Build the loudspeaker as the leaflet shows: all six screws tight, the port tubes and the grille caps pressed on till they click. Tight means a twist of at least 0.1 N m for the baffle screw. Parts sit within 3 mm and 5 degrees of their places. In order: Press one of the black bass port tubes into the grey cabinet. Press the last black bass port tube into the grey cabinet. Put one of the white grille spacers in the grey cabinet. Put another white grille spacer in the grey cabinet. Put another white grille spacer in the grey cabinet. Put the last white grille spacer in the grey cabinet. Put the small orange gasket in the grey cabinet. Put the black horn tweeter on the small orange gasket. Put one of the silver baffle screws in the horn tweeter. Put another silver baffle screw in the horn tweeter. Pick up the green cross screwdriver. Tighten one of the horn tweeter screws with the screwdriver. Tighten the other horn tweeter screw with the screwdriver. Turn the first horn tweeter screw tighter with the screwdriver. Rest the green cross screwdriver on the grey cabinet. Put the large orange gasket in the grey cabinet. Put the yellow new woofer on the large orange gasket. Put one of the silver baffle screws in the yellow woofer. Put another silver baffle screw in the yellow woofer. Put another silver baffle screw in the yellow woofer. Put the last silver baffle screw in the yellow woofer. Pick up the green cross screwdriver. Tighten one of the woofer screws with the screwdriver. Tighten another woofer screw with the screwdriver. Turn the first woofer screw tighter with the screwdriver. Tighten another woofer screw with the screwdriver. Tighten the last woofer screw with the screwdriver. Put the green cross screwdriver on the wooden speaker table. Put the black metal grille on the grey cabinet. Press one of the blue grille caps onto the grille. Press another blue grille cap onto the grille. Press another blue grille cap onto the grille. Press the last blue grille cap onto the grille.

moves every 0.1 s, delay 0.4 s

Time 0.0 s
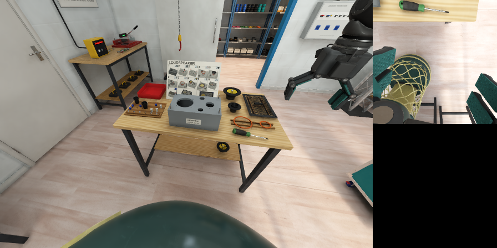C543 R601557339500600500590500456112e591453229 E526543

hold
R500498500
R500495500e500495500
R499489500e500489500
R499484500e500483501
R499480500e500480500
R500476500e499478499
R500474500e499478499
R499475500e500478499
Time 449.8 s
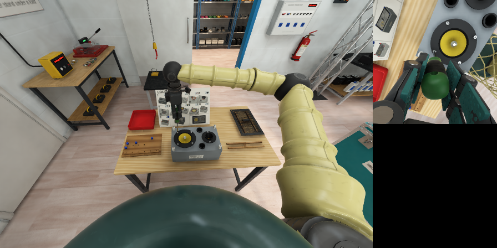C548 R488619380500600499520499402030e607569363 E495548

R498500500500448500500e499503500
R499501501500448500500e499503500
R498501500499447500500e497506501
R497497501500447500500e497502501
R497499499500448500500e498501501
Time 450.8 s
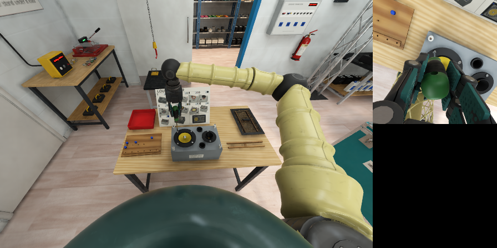C548 R487617380500600500596500527030e605570363 E495548

R499498497500448500500e500502501
R499498498500448500500
R499499498500447500500e500501500
R500502497499447500500e500508501
R501500499499448500500e501505500
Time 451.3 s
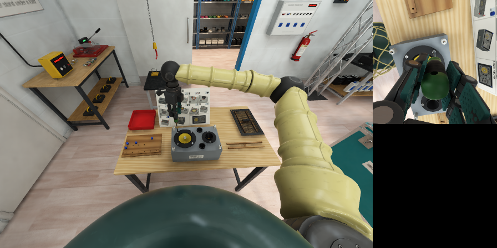C548 R486617380500600500532500595030e605572364 E495548

R502499499500448500500e502500499
R501502497500447500500e502505500
R501499499500447500500e502503499
R501499500500448500500e502500500
R502501499499448500500e502502500
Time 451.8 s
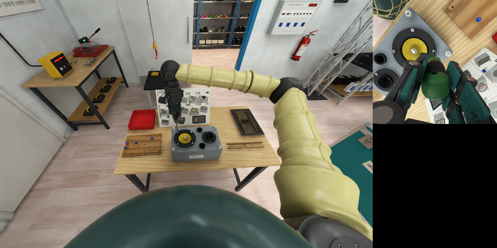C548 R486618379500600500447500585030e605574363 E495548

R501500500499453500500e503502499
R501502500500471500500
R500500500
R500502500
R499503500500505500500
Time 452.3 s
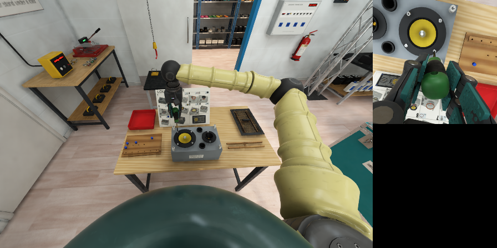C548 R487618378500600500400500494030e605575363 E495548

R499503500500523500500e500502500
R498502500500541500500e499500501
R498502500501550500500e499499501
R498502500501552500500e498500500
R498502501501552500500e499500501
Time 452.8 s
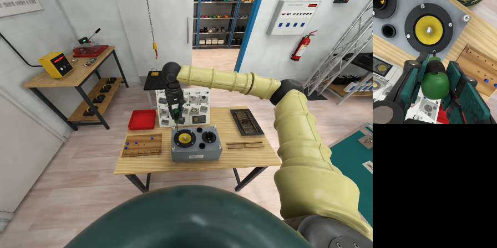C548 R487619378500600500404500472030e606576363 E495548

R498502501500552500500e499499501
R498502501500552500500e499499500
R498502501501552500500e499499500
R499502501501552500500e501501500
R499502502501552500500
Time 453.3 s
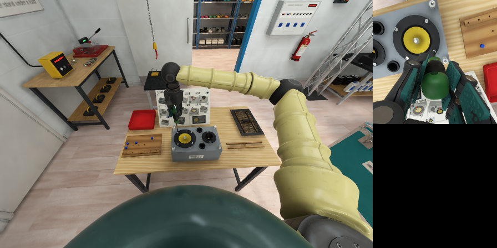C548 R486619379500600500416500554030e605575364 E495548

R500502502500552500500e501498500
R500502501501551500500
R500502501501551500500e501501500
R500502502500552500500
R501502502500552500500e501501500
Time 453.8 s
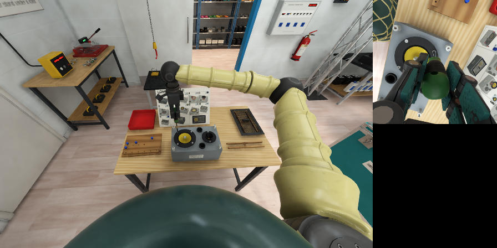C548 R486619379500600500496500600030e605574364 E495548

R501502501500551500500
R501502500501551500500e502501499
R501502500501552500500e503502499
R501502500500552500500e503501499
R501502500500551500500e503498499
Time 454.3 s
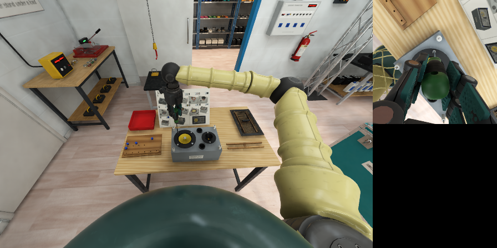C548 R486621380500600500579500561030e605574364 E495548

R501502499501551500500e502498499
R501502498501551500500e503499499
R501502499501551501500e503499499
R500502499501551501500e503495498
R500502499501550500500e502499499
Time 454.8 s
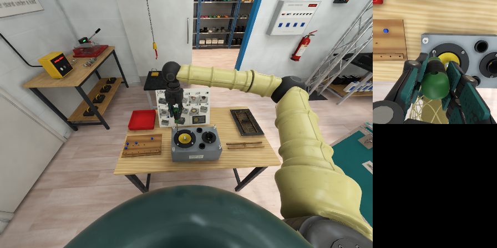C548 R487619380501600500596499471030e606572363 E495548

R500502499501534500500
R500502500500514501500
R501502500
hold
R500502500501498500500
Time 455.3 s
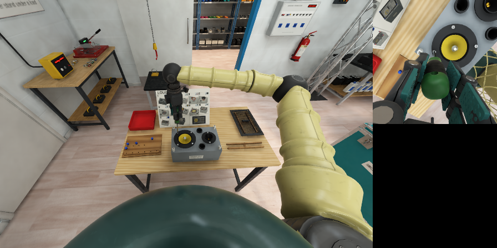C548 R488620380501600500532500405030e606571363 E495548

R499499501500485500500e497502501
R499496502500467500500
R499496501500455500500e499501500
R499497501501450500500e499504501
R499499501500448500500e498505501
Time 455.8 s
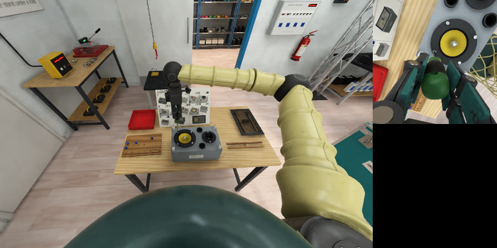C548 R488619380500600500521500402030e607570363 E495548

R498499501500447500500e497499501
R497502499499447500500e498503501
R497498500500448500500e497502501
R497500500500448500500e498503502
R498500499500447500500e498504501
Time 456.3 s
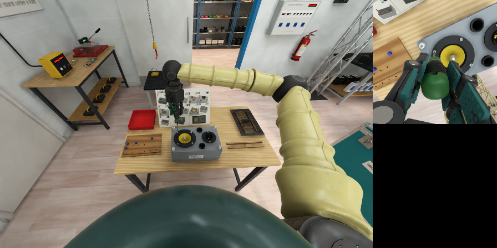C548 R488618380500600500584500446030e606572363 E495548

R498499499500448500500
R498502498499448500500e499504501
R498498499499447500500e498505501
R499500498500447500500e499504500
R499501498500448500500e501502500
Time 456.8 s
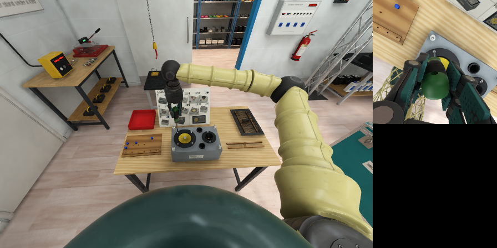C548 R487618380500600500592500540030e605573363 E495548

R499499498500448500500e501501500
R499498498500448500500e500501500
R500501497500447500500e501504500
R501500498499447500500e501503500
R501499499499448501500e503499499
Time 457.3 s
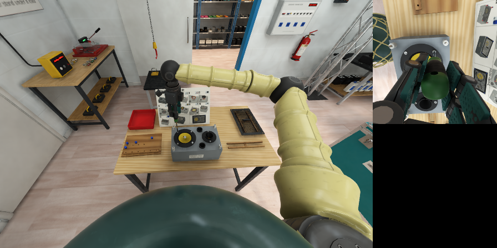C548 R486618379500600500519500598030e605573364 E495548

R501502498499448500500e502504499
R501498499500447500500e501502500
R501499499500447500500e501502499
R501501499500448500500e502504499
R502499500500449500500e502500499
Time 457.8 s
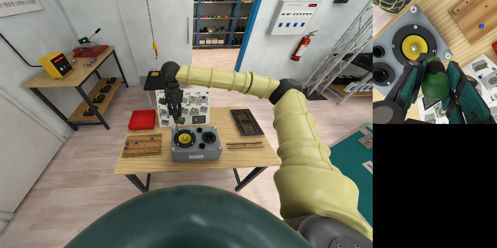C548 R486619379500600500429500570030e605575364 E495548

R501503499500465500500
R500501500499486500500
R500500501
R500503500500501500500
R500503499501517500500e501503500
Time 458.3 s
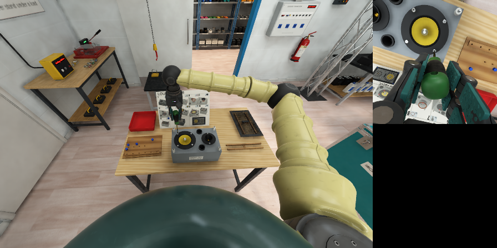C548 R487623378500600500402500481030e606580363 E495548

R499502499500537500500
R498502500500549500500e498501501
R497502501500552499500e498500501
R497502501500551499500e497501501
R499502501500551500500e499500500
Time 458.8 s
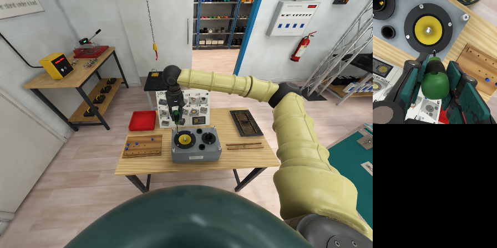C548 R487621378500600500402500478030e606579363 E495548

R499502501501552500500e500500500
R498502501500552500500e499500501
R498502502500551500500e498498502
R499502501500551500500e500499500
R500502501501551500500e500500501
